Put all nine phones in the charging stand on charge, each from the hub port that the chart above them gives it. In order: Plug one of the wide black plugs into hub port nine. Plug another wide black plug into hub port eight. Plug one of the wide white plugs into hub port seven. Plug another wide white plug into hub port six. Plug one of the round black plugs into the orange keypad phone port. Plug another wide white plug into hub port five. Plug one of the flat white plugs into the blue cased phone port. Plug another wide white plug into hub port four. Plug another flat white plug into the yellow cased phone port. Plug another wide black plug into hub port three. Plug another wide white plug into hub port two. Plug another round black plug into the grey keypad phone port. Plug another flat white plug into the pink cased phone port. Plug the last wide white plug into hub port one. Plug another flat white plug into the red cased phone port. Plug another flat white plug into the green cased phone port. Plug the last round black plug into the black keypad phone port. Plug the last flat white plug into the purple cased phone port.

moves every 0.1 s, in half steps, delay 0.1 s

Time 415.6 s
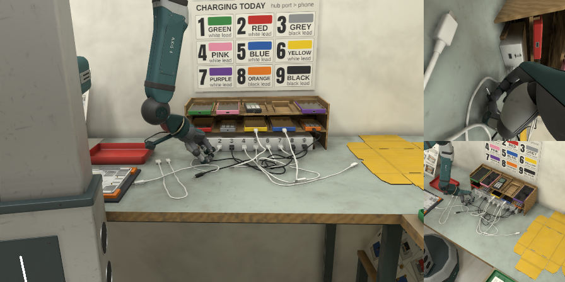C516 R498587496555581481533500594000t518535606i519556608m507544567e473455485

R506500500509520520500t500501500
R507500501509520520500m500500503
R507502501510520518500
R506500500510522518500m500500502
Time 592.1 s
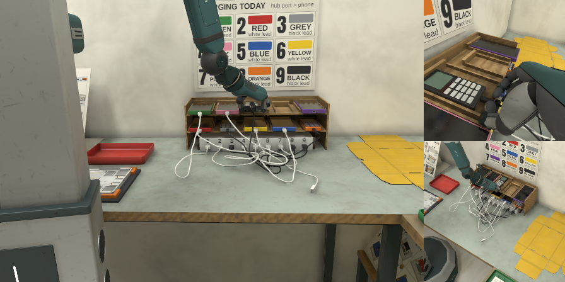C516 R531556523501584554600503493005t522532606i518561608m506544573e474431477

R504470481t497499500
R509466467499504499500t497507498
R511464447496506499500t498509497
R516466427493508499500
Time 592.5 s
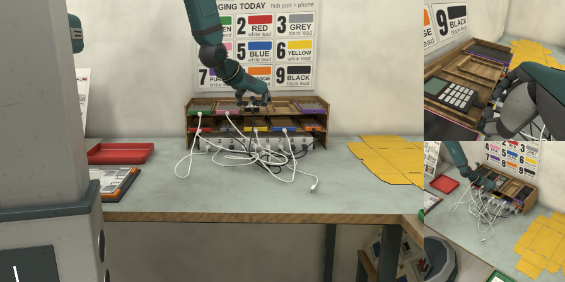C516 R531550519503585553600501492011t519526607i518561608m506544574e473425474

R521474413490508499500
R527486404489510500500
R527498402490512502500
R528502400490512502500
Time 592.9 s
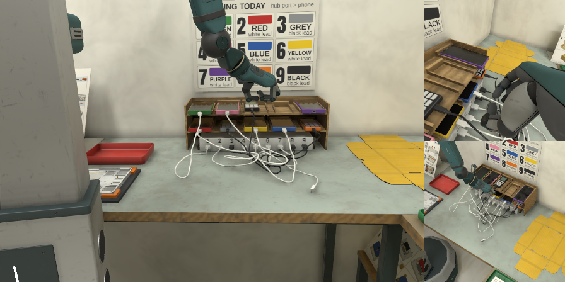C516 R536545501507588547599500485005t518533605i518561608m506544574e474418464

R529504396489510503500
R531504394487510502500
R529506393487510502500
R529506393489510503500
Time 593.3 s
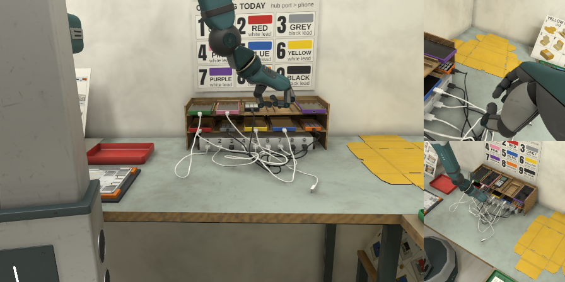C516 R541546482509591541598500478005t518533605i518561608m506544574e478417453

R526508393489510503500
R524510396489508503500
R520510403489508503500
R516508422492506503500
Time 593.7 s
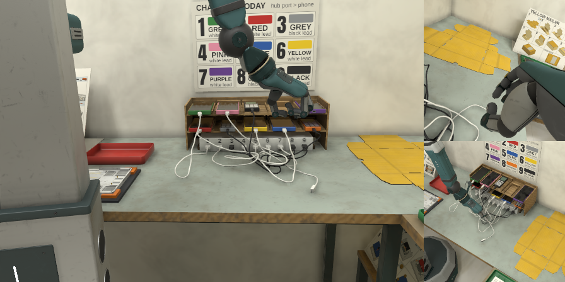C516 R547548456509595531595500470005t518533605i518561608m506544574e480417442

R511506442493504502500
R507502466
hold
R501500496
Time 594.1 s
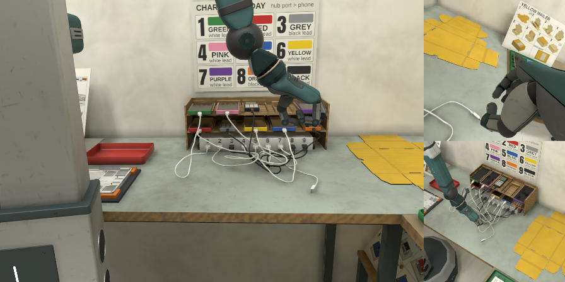C516 R549549444509596526594500467005t518533605i518561608m506544574e481419435

hold
hold
R499508499e500508500
R500522500e500522500
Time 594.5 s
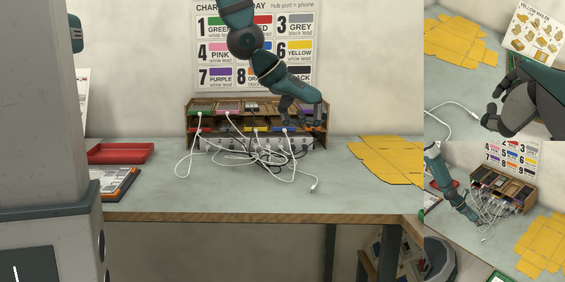C516 R550549443509596526594500467005t518533605i518561608m506544574e481419435

R500536500e500536500
R499548501e503546500
R499550501e504548501
R500544500e503544500
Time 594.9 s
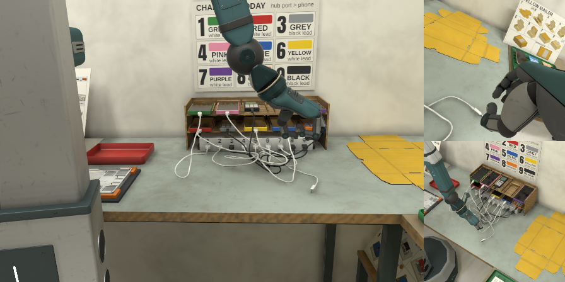C516 R549558443509596526594500467005t518533605i518561608m506544574e482426435

R500538500e500538500
R500538500e500538500
R500538500e500538500
R500538500e500538500
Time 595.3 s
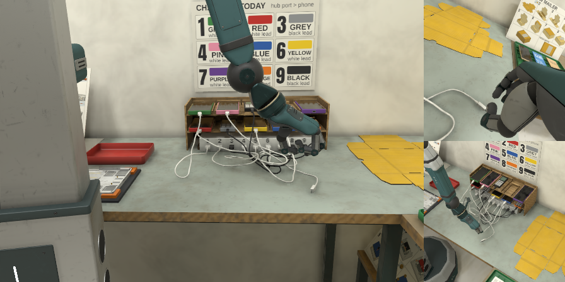C516 R549567443509596526594500467005t518533605i518561608m506544574e482435435

R500532500e497534500
R500522500e493524499
hold
hold
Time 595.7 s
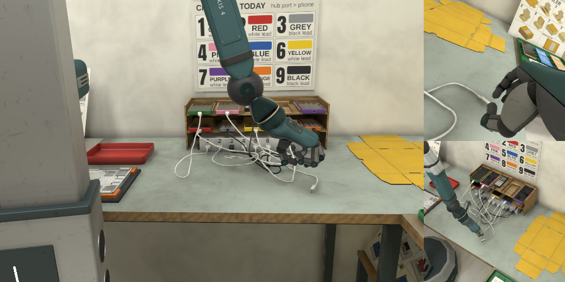C516 R549573443509596526594500467005t518533605i518561608m506544574e481442435

hold
hold
hold
Rt501501501i499502501
Rt517510503i498517508m500499510
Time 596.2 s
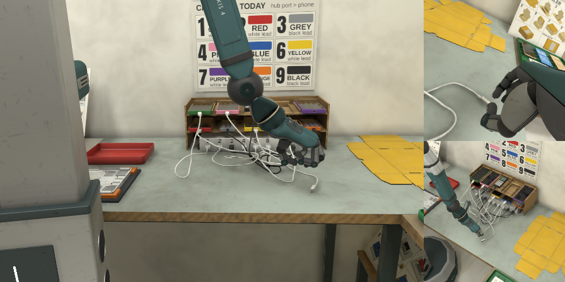C516 R549573443509596526594500467005t518533605i518561608m506544574e481442435

Rt537525498i497541510m498519540
Rt544542486i503567496m497568549
Rt530552473i509563482m498600523
Rt502550468i509536483m500592488
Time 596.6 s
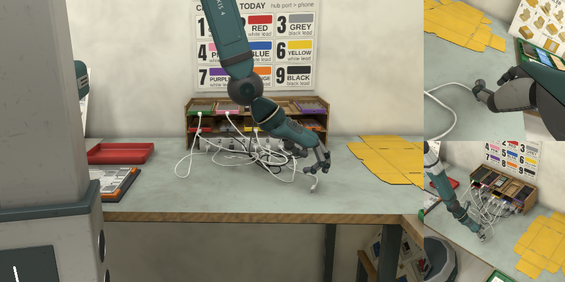C516 R549573443509596526594500467021t561562602i517616616m503581625e481442435

Rt491532478i507512491
Rt489516488i503500500
Rt496499502i496483514m500488509
Rt496482510i491452526m499442522
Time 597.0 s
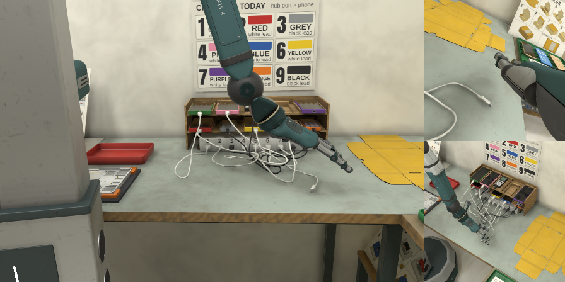C516 R549573443509596526594500467027t558602574i526637603m504652604e481442435

Rt487466513i492425522m501403498
Rt475456505i496427509m502411463
Rt471461495i500453498m503449450
Rt477472495
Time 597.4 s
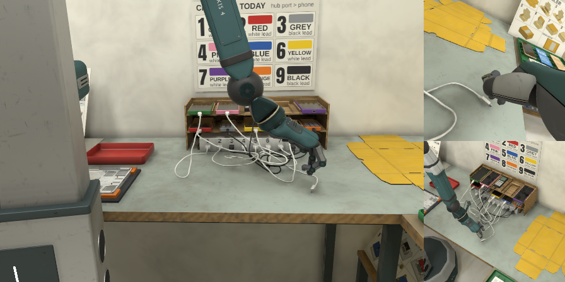C516 R549573443509596526594500467000t539566586i516560628m505550596e481442435

Rt489486498i501494498
Rt493494499m500500497
R503508500498498496500t497498499
R507530501495494485500t499499499m500500499
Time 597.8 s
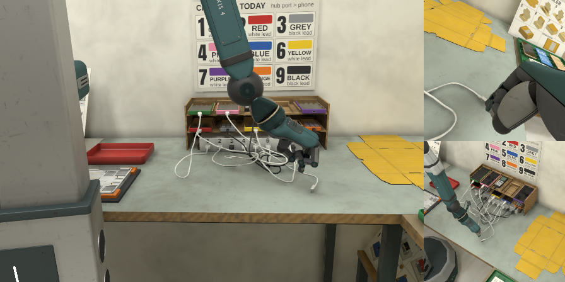C516 R550573443509596526594500467000t523545582i517548624m506544575e481442435

R509546503492492479500t499500499
R508548500494494483500t499500499
R510536498497498492500i500502501
R511518494
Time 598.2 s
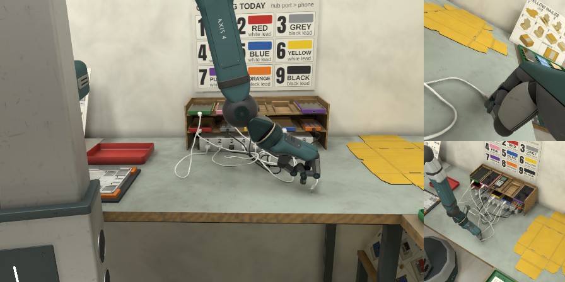C516 R552581443519596523595488472000t522544581i518546624m506543574e485451435

R517506491500502497500
R518502490
R520500491500502500500
R520500494
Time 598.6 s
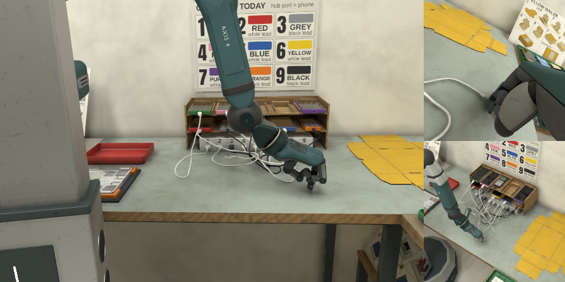C516 R556583442521595522595486471000t521544580i518548625m506543574e487455435

R521500495
R524498495
R528498496
R530500498
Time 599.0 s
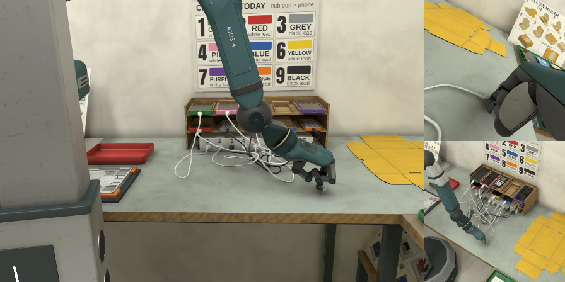C516 R561583441521595522595486471000t521544580i518548625m506543574e487457434

R533500500
R534500502
R528500502
hold
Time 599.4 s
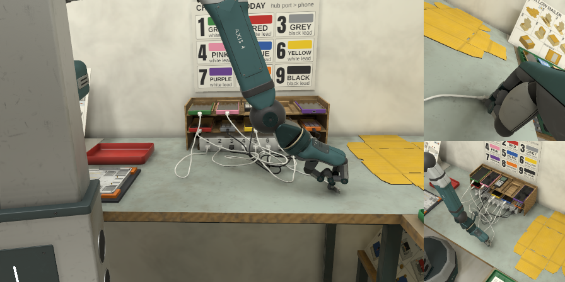C516 R568583441520595522595486471000t521544580i518548625m506543574e488460434

R503500500
hold
hold
R501502493500502500500
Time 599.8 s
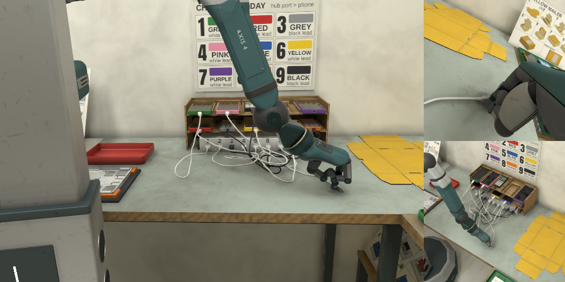C516 R569583441521595522595486471000t521544580i518548625m506543574e488460434

R504502487
R510502490500502500500
R515502495
R520500502
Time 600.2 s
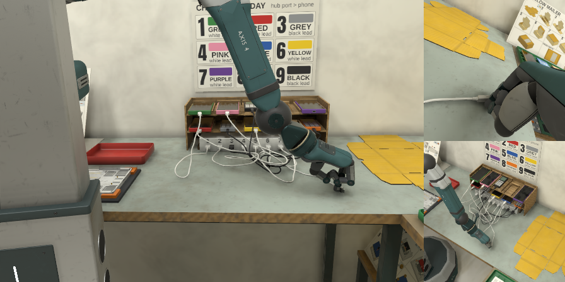C516 R570584439521595522594487470000t521544580i518548625m506543574e489461433

R523498508
R526498513500498500500
R526500516
R528502520500496500500
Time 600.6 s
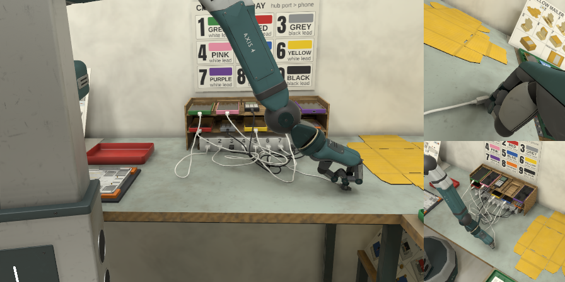C516 R575584441520595523595487471000t521544580i518548625m506543574e489464434

R529500522
R531500526500496497500
R531500529500496497500
R529498533500494500500
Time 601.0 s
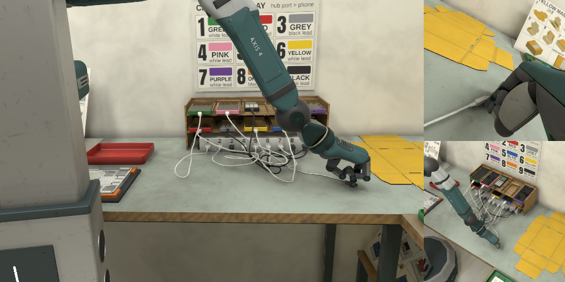C516 R582584446520595523595486473000t521544580i518548625m506543574e490468436

R525500537500494500500
R522500540500494500500
R520500540500494500500
R515500539500494500500
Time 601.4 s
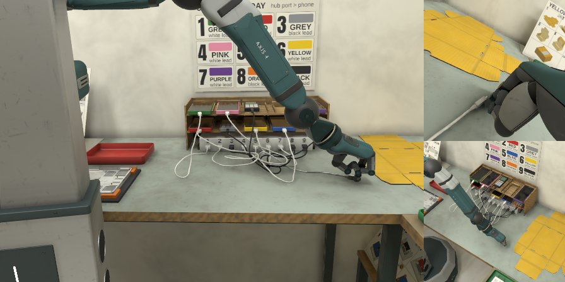C516 R587584454519595524597487478000t521544580i518548625m506543574e490473440

R511500538500494500500
R505500524
hold
hold
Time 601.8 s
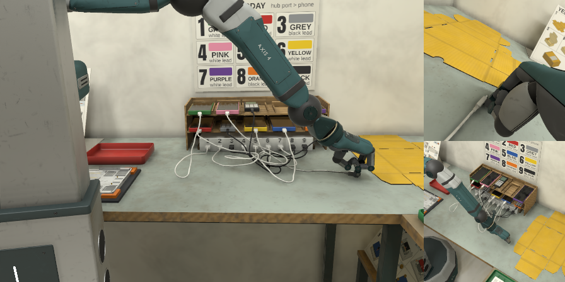C516 R589584460518595524597487481000t521544580i518548625m506543574e490476443

hold
R497492500501500499500
R494486500
R496486504
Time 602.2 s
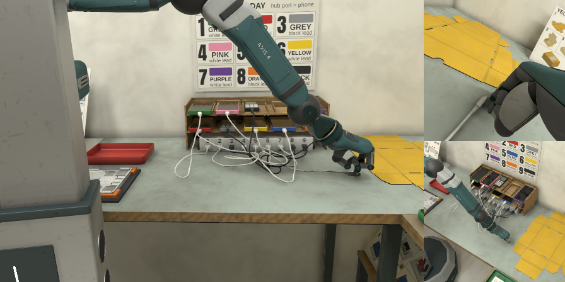C516 R589584460518595525597486480000t521544580i518548625m506543574e490475443

R498490511500498500500
R502496513
R503502511500498500500
R502504510
